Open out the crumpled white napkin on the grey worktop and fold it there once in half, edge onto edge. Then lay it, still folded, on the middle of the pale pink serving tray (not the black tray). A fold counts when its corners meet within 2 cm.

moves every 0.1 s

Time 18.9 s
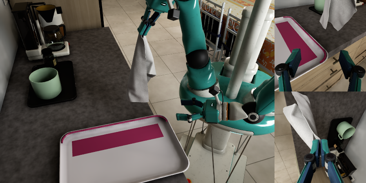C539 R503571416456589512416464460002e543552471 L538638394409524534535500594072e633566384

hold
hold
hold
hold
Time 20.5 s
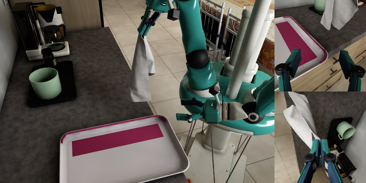C539 R503571416456589512416464460002e543552471 L538638394409524534535500594072e633566384

hold
hold
hold
hold
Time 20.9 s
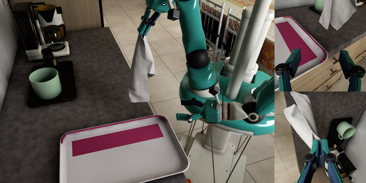C539 R503571416456589512416464460002e543552471 L538638394409524534535500594072e633566384

hold
hold
hold
hold
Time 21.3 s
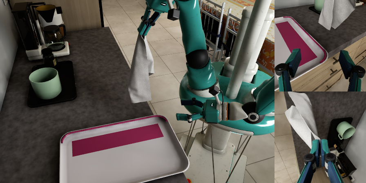C539 R503571416456589512416464460002e543552471 L538638394409524534535500594072e633566384

hold
hold
hold
hold
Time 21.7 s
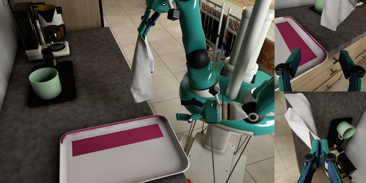C539 R503571416456589512416464460002e543552471 L538638394409524534535500594072e633566384

hold
hold
hold
hold
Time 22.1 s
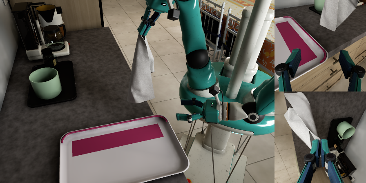C539 R503571416456589512416464460002e543552471 L538638394409524534535500594072e633566384

hold
hold
hold
hold
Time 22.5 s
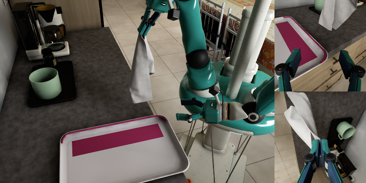C539 R503571416456589512416464460002e543552471 L538638394409524534535500594072e633566384

hold
hold
hold
hold
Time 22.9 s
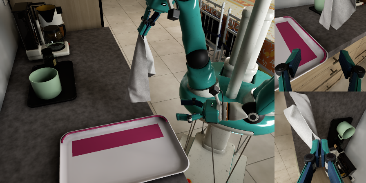C539 R503571416456589512416464460002e543552471 L538638394409524534535500594072e633566384

hold
hold
hold
hold
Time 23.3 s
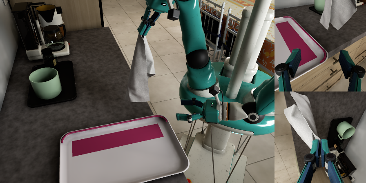C539 R503571416456589512416464460002e543552471 L538638394409524534535500594072e633566384

hold
hold
hold
hold
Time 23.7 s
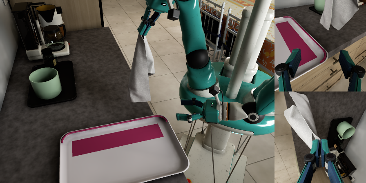C539 R503571416456589512416464460002e543552471 L538638394409524534535500594072e633566384

hold
hold
hold
hold
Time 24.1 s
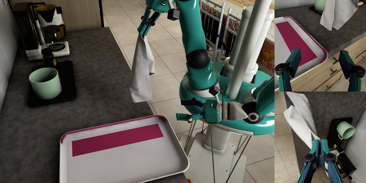C539 R503571416456589512416464460002e543552471 L538638394409524534535500594072e633566384

hold
hold
hold
hold
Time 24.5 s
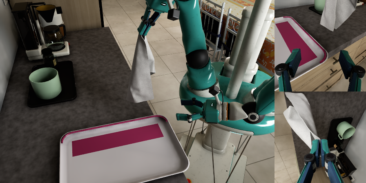C539 R503571416456589512416464460002e543552471 L538638394409524534535500594072e633566384

hold
hold
hold
hold
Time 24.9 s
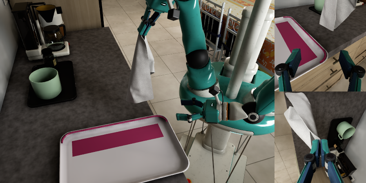C539 R503571416456589512416464460002e543552471 L538638394409524534535500594072e633566384

hold
hold
hold
hold
hold
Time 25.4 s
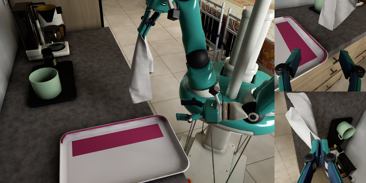C539 R503571416456589512416464460002e543552471 L538638394409524534535500594072e633566384

R502499495 L492498503501497501500
R504499490 L483499505501495501500
R504498489 L479500506500495501500
R504498489 L480499506500495501500
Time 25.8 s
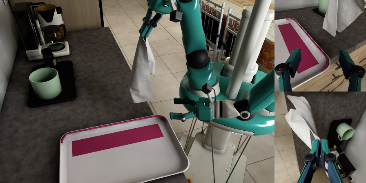C539 R504570412457589513415464460002e543552468 L531638396407523528529500596072e628567385

R504498489 L481498506500495501500
R505499489 L480499506500495502500
R505499489 L480499506501495502500
R504498489 L480499506501494501500
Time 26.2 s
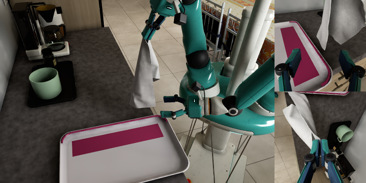C539 R506570407456589512416464460002e544553462 L522638398405520522522500598072e621568389

R504498489 L480498506500494501500
R504498490 L482499506500495502500
R503499493 L489499504
hold
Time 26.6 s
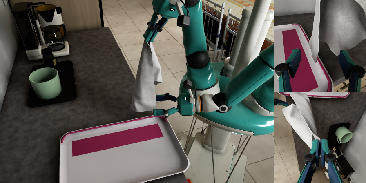C539 R507570403457589513415464460002e545554458 L515638400403519516516500599072e615569392

hold
hold
hold
hold
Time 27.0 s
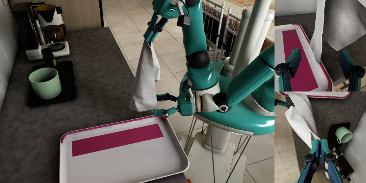C539 R507570403456589512416464460002e545554458 L516638400403519516516500599072e615569392

hold
hold
hold
hold
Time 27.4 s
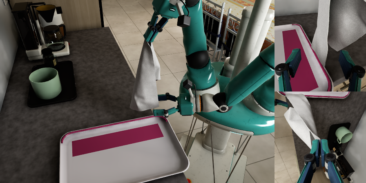C539 R507570403456589512416464460002e545554458 L516638400403519516516500599072e615569392

hold
hold
hold
hold
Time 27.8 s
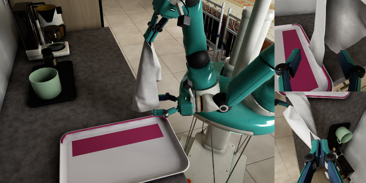C539 R507570403456589512416464460002e545554458 L516638400403519516516500599072e615569392

hold
hold
hold
hold
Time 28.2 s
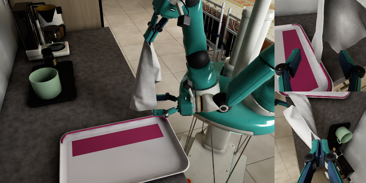C539 R507570403456589512416464460002e545554458 L516638400403519516516500599072e615569392

hold
hold
hold
hold
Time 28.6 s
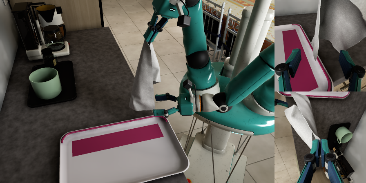C539 R507570403456589512416464460002e545554458 L516638400403519516516500599072e615569392

hold
hold
hold
hold
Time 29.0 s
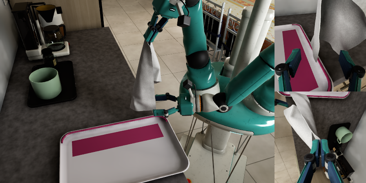C539 R507570403456589512416464460002e545554458 L516638400403519516516500599072e615569392

hold
hold
hold
hold
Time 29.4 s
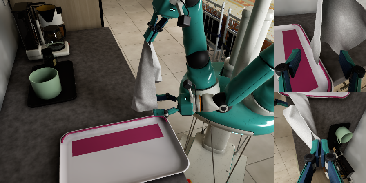C539 R507570403456589512416464460002e545554458 L516638400403519516516500599072e615569392

hold
hold
hold
hold
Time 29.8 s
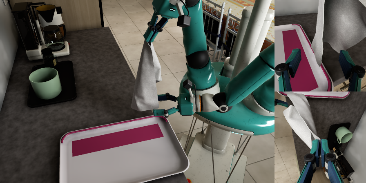C539 R507570403456589512416464460002e545554458 L516638400403519516516500599072e615569392

hold
hold
hold
hold
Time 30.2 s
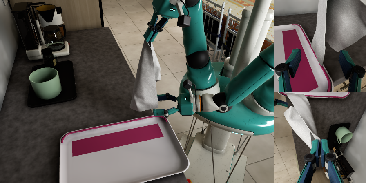C539 R507570403456589512416464460002e545554458 L516638400403519516516500599072e615569392

hold
hold
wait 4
L500499500500500500460
L500499500500500500460
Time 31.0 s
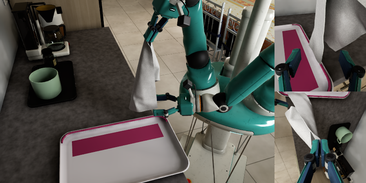C539 R507570403456589512416464460002e545554458 L516638400403519516516500599071e615569392

L500499500500500500460
L501499501500500500460
L501499501500500500460
L500499501500500500460
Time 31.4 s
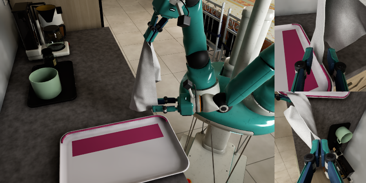C539 R507570403456589512416464460002e545554458 L516638400403519516516500599021e615569392

L500498500500500500472
hold
hold
hold
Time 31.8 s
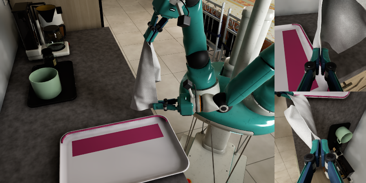C539 R508570403456589512416464460002e545554458 L516638400403519516516500599002e615569392

hold
hold
hold
hold
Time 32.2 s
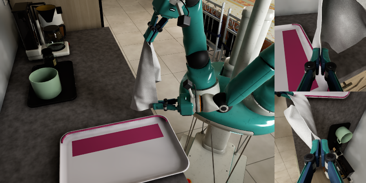C539 R507570403456589512416464460002e545554458 L516638400403519516517500599002e615569392

hold
hold
hold
hold
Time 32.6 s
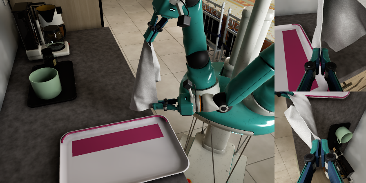C539 R507570403456589512416464460002e545554458 L516638400403519516517500599002e615569392

hold
hold
hold
hold
hold
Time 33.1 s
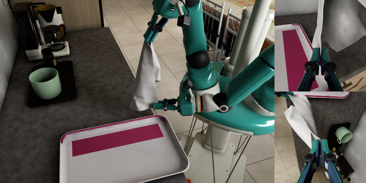C539 R507570403456589512416464460002e545554458 L516638400403519516517500599002e615569392

hold
hold
hold
hold
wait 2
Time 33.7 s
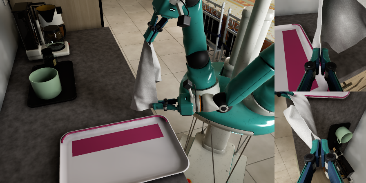C539 R507570403456589512416464460002e545554458 L516638400403519516517500599002e615569392

hold
hold
hold
hold
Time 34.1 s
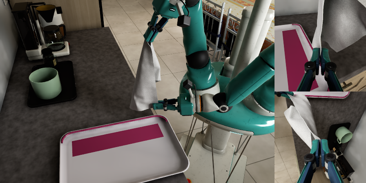C539 R507570403456589512416464460002e545554458 L516638400403519516517500599002e615569392

hold
hold
hold
hold
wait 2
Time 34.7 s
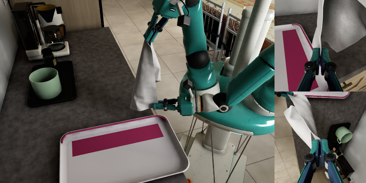C539 R507570403456589512416464460002e545554458 L516638400403519516517500599002e615569392

hold
hold
hold
hold
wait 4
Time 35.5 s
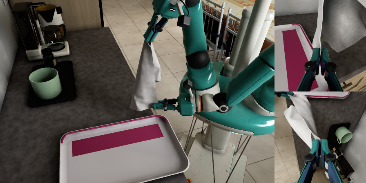C539 R507570403456589512416464460002e545554458 L516638400403519516517500599002e615569392

hold
hold
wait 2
R486492510499497501500 L499488502
R471486520498493502500 L498477504499501499500
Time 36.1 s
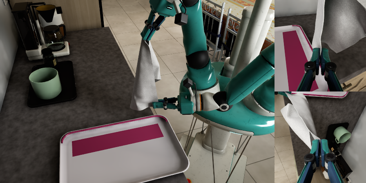C539 R503568406455589510417463457002e544553459 L515635400403519516517500599002e616568393

R461484528498491502500 L497468506499502498500
R458484529498489503500 L497465507499503498500
R459487528498488504500 L497462505500503499500
R460489527498487504500 L497462505500503499500
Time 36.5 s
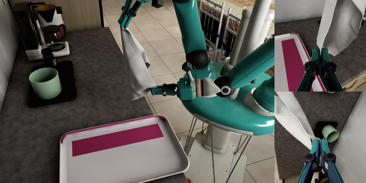C539 R486563418451587500427459446002e540553469 L514620402404521520520500598002e623562398

R463491527498487504500 L497461507499503499500
R466492525498488504500 L497461507499503499500
R469493523498488503500 L497462506500503498500
R472495520498487503500 L497462505
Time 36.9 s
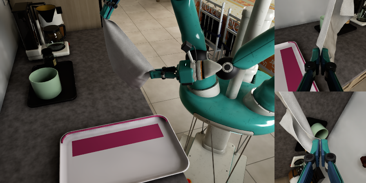C539 R471560428449585488440455434002e539553478 L512604405406524524525500597002e630557402

R475496519498487504500 L497461505500502499500
R478496518498488504500 L497461506500503499500
R481495516498488503500 L497462506500503498500
R482495515498488503500 L496462506500503498500
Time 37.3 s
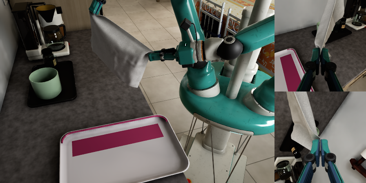C539 R461559435449582476455450426002e539553483 L511587408407526527528500596002e633555405

R484495514498488503500 L496462506499503499500
R486494514498488504500 L497462506499503499500
R488493513499488504500 L497461506500503499500
R489493511499488504500 L497462506500503499500
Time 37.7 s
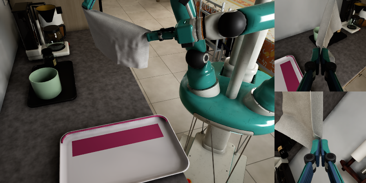C539 R456557441450579464472446421002e537554485 L509571410409528531532501595002e633554407

R491495509499492502500 L497466505500502499500
R493495507 L498470505500502499500
R495495506 L499474504500502499500
R496495505 L499477502
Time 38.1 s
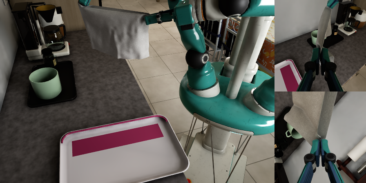C539 R453555444451578461476445420002e534555484 L508559412411530533535500594002e629555408

L500485501500501500500
hold
hold
L502499500
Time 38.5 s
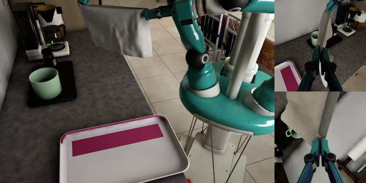C539 R453555444451578461476445420002e533556483 L508557412411530534536501593002e628556409

hold
hold
R499500501
R499503501e500504500 L502503500e501503500
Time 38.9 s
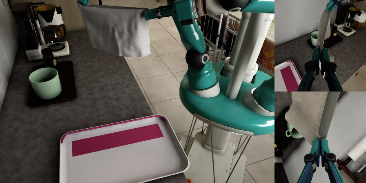C539 R452555444451578461476445420002e533556483 L508557412411530534536501593002e628555409

R500508501e500509500 L501508500e501509500
R500513501e500514500 L501513499e501514500
R499517501e501518500 L501517499e501518499
R499522501e502519502 L502522500e502520499
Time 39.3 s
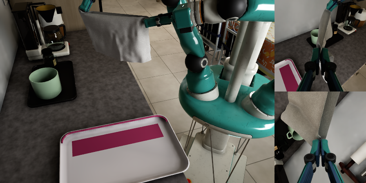C539 R452562444451578461476445420002e533561483 L508564412411530534536501593002e628561409

R500526501e506519505 L502526500e503520499
R500525501e505519504 L502524500e503520499
R500521501e501520501 L502521499e501520499
R499520501e500521500 L501520499e501520500
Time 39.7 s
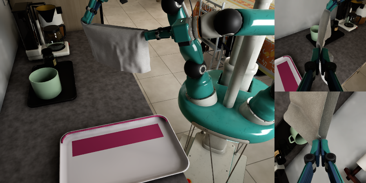C539 R453573444451578461476445420002e535570484 L508575412411530534536501593002e628570408

R499520500e500521500 L501520499e501520500
R499519501e499521499 L501519500e501520500
R500520501e500521500 L502519500e501520500
R500521501e501521501 L502520500e501521500
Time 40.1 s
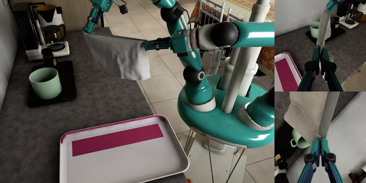C539 R453582444451578461476445420002e535579484 L508584412411530534536500593002e628579409

R499521501e501521501 L501521499e501521499
R499519501e500521500 L501520499e501520500
R499520501e500520500 L501520499e501520500
R500521501e501520500 L502520500e501520500
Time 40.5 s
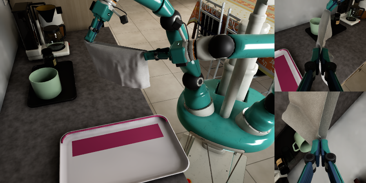C539 R452591444451578461476445420002e535588484 L508593412411530534536501593002e628588408

R500520501e500521500 L502520500e501521500
R499519501e499522499 L501519500e501521500
R499520500e499521499 L501519499e501521500
R499521500e501520501 L501521499e501520500
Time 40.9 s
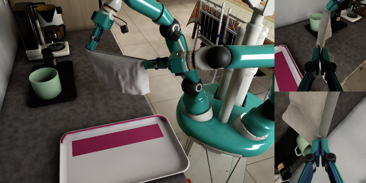C539 R452600444451578461476445420002e535597484 L508602412411530534536500593002e628598409

R500520501e501520500 L502519499e501520500
R500520501e500521500 L502519500e501520500
R499519501e499522499 L501518500e501521500
R499515501e495523496 L501515500e500521500
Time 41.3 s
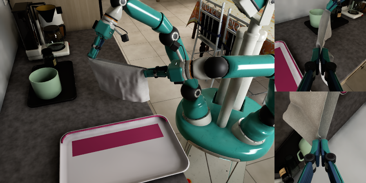C539 R452609444451578461476445420002e535607484 L508610412411530534535500593002e628607409

R499510501e495518495 L501510499e500517500
R499505500e498509498 L502505500e501508500
L502501500
R500499501
